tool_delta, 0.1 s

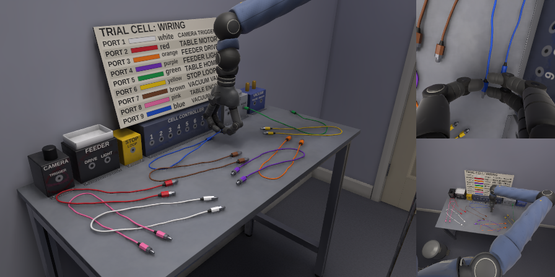R 53 462 1077, -4 100 6, -75 -7 65, 4, tips 0 -15 158, 15 11 160, -15 12 160. Camera 505, 0 41 91, 100 0 0

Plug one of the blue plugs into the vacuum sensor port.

R446496485502502474496t500503499i500499499m500498499
